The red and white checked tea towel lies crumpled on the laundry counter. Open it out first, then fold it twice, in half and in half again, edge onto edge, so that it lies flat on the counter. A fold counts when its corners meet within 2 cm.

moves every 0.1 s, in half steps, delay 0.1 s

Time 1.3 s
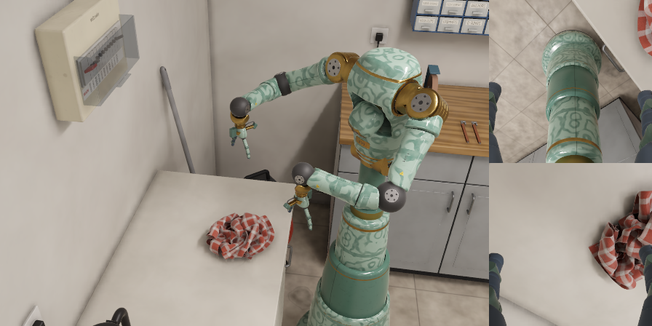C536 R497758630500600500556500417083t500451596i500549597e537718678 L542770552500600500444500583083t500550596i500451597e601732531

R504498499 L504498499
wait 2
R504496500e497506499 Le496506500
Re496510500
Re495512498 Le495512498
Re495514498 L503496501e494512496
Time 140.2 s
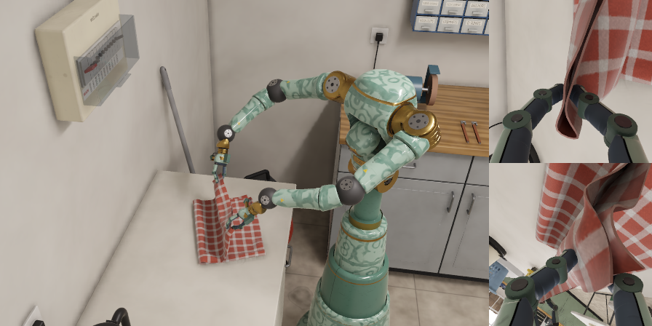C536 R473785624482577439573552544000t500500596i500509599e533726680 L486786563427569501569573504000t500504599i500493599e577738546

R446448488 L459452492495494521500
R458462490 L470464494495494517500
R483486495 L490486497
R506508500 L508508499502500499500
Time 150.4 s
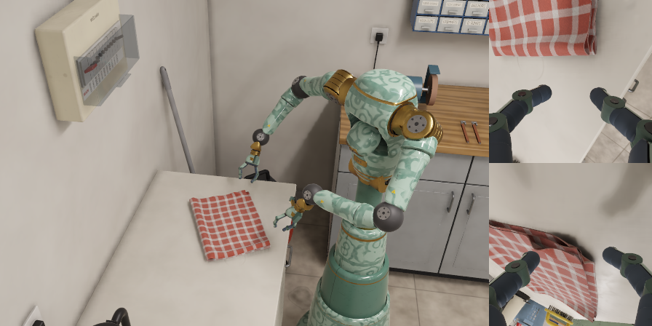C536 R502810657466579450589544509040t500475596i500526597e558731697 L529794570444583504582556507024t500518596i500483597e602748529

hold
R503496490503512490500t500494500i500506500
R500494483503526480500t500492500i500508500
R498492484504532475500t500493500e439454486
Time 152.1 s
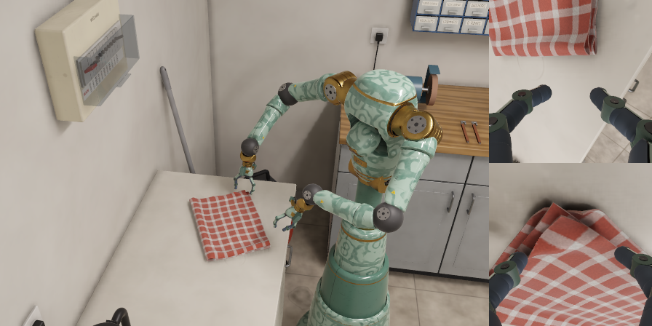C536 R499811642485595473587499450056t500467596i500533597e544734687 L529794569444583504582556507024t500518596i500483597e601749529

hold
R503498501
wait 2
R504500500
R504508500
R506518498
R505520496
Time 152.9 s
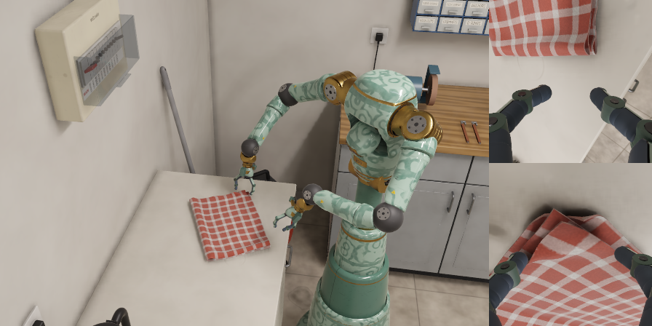C536 R499813642485595473587499450056t500467596i500533597e544734687 L529794570444583504582556507024t500518596i500483597e601749529

R504516499
R504512499
R502508499
R502504499
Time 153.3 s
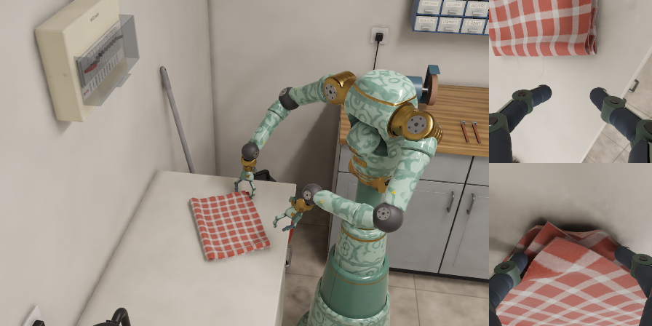C536 R499817642485595473587500450056t500467596i500533597e545737685 L529794569444583504582556507024t500518596i500483597e601749529

hold
hold
Rt500506500i500495500
hold
hold
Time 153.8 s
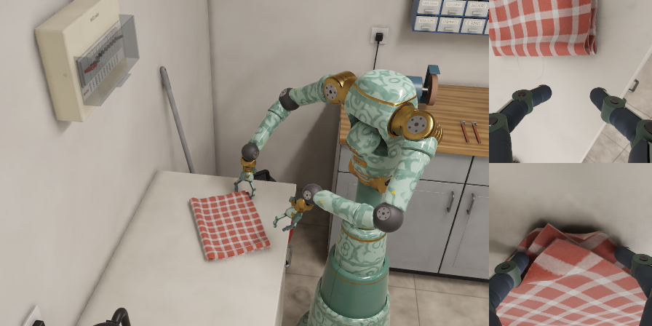C536 R499817642485595473587500450053t500469596i500532597e545738685 L529794569444583504583556507024t500518596i500483597e601749529

Rt500502500i500495500
hold
Rt500497500i500499500
Rt500515497i500475494
Rt500531489i500457478
Rt500539480i500453464
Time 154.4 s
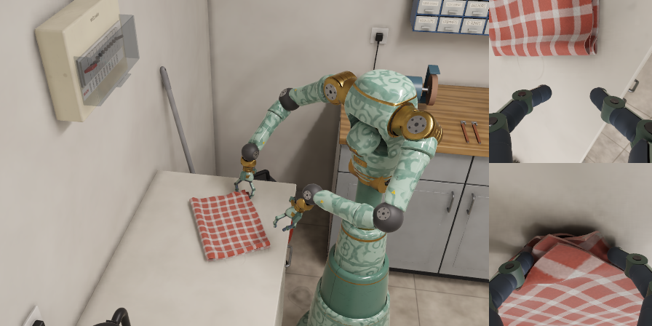C536 R499817642485595473587500450041t500473596i500525596e545738685 L529794569444582504582556507024t500518596i500483597e601749529

Rt500526486i500471479
Rt500514495i500485494
Rt500506500i500493501
Rt500504500i500496502
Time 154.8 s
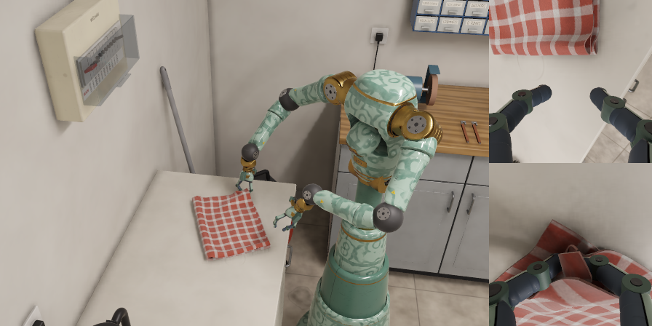C536 R499817642485595473587499450000t500492592i500502590e545738685 L529794570444582504582556507024t500518596i500483597e601749529

Rt500504499i500498501
Rt500504499i500500502
Rt500503500i500502503
Rt500502500i500503503
Ri500503502
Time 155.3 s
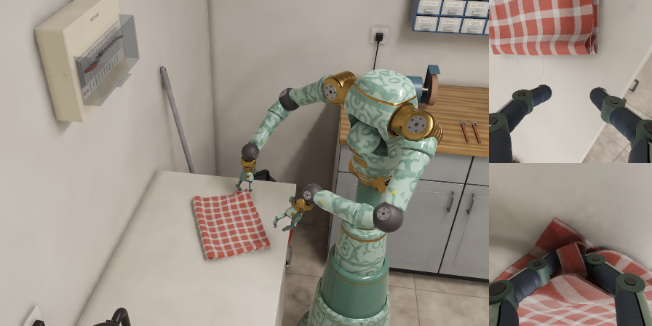C536 R499817642485595473587500450001t500490595i500502593e545738685 L529794569444583504582556507024t500518596i500483597e601749529

hold
Rt500501500i500502501
hold
Rt500498501i500505502
Rt500492501i500511502
Rt500488501i500516502
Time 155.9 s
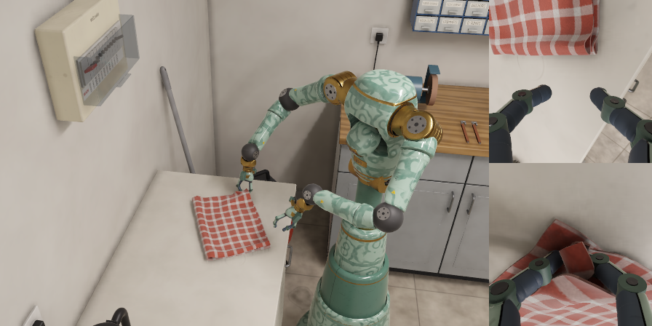C536 R499817642485595473587500450004t500490596i500505595e545738685 L529794570444582504582556507024t500518596i500483597e601749529

Rt500488500i500516501
Rt500490500i500515501
Rt500493500i500513501
Rt500495500i500511501
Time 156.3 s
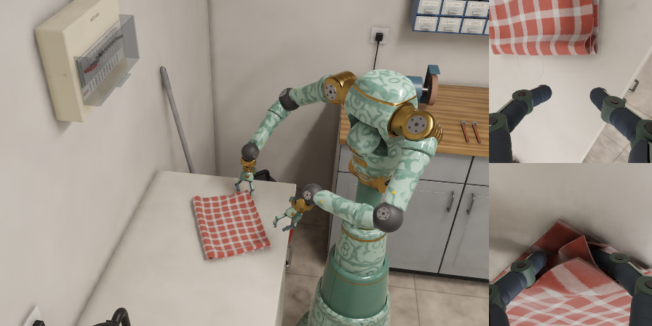C536 R499817642485595473587499450029t500478596i500518596e545738685 L529794569444583504583556507024t500518596i500483597e601749529

Rt500498500i500510501
Ri500504501
Rt500511498i500486497
Rt500522493i500469487
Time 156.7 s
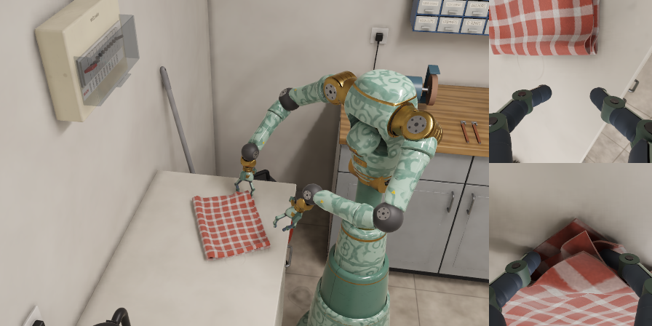C536 R499817642485595473587499450036t500476596i500523596e545738685 L529794570444582504582556507024t500518596i500483597e601749529

Rt500530486i500460474
Rt500519491i500474485
Rt500508498i500489497
Rt500504500i500495500
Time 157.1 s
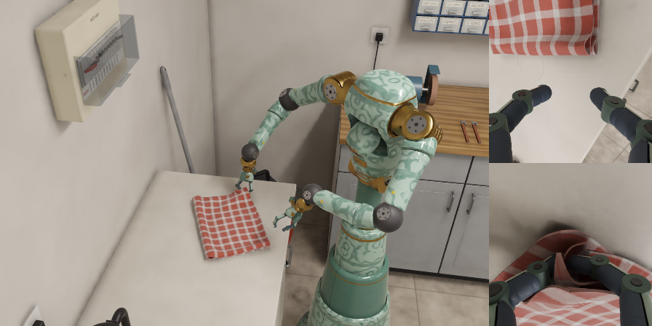C536 R499817642485595473587499450000t500492592i500502590e545738685 L528794570444583504582556507024t500518596i500483597e601749529

Rt500503501i500497501
Rt500502500i500500501
Rt500501501i500501502
Ri500501502
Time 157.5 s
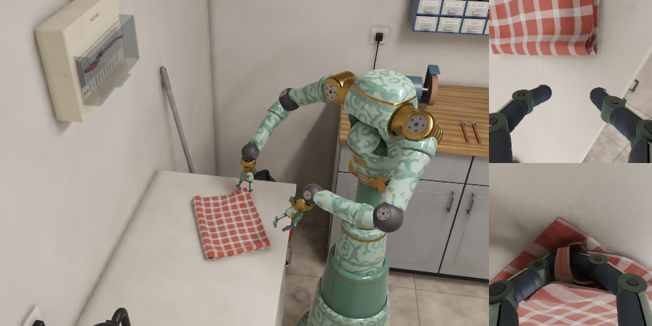C536 R499817642485595473587499450001t500491595i500503593e545738685 L529794569444583504582556507024t500518596i500483597e601749529

Rt500500501i500502502
R504496499t500498501i500504502
R504490499t500488502i500515503
R502488499t500477501i500527502
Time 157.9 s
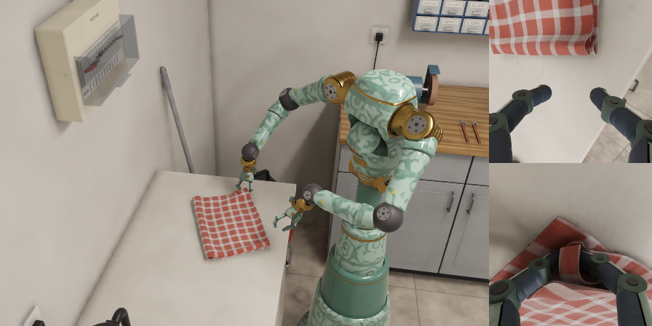C536 R499817642485595473587499450005t500490596i500506596e545738685 L529794569444583504583556507024t500518596i500483597e601749529

R503490501t500476500i500528501
R503492501i500520499
hold
Ri500504499
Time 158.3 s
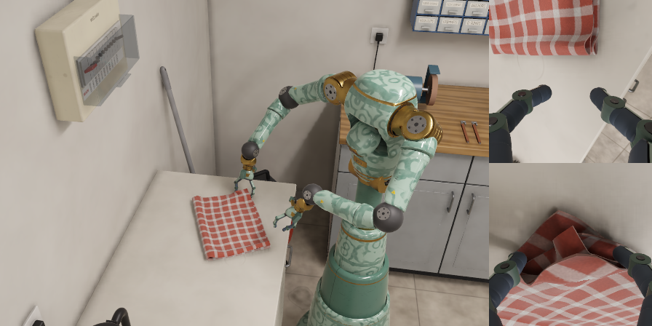C536 R499815642485595473587499450058t500465597i500534597e545736686 L529794570444582504582556507024t500518596i500483597e601749529

hold
R504496499
hold
R504494499
R502494499
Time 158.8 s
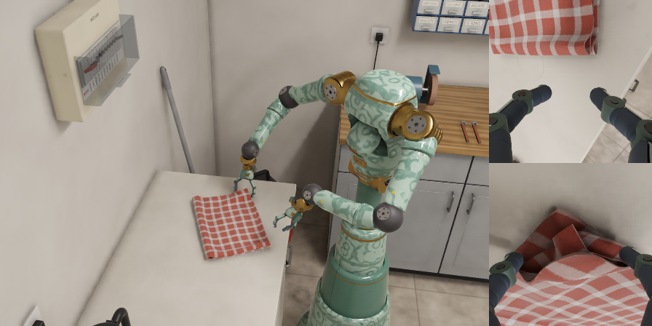C536 R499815642485595473587500450062t500464596i500536597e545736686 L529794569444583504582556507024t500518596i500483597e601749529

R502492499
R504490499
R504488500
R503486501
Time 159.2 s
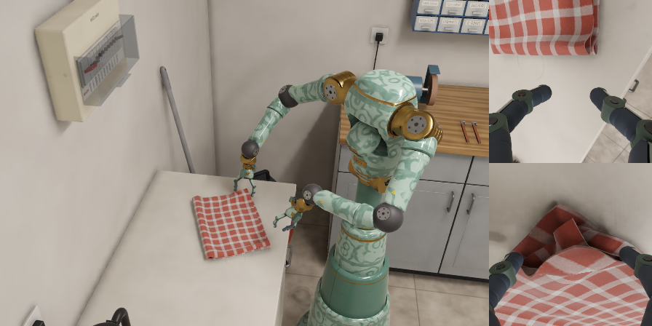C536 R499814642485595473587499450062t500464596i500536597e545735687 L529794569444583504582556507024t500518596i500483597e601749529

R502486499
R504488499
R504490499
hold
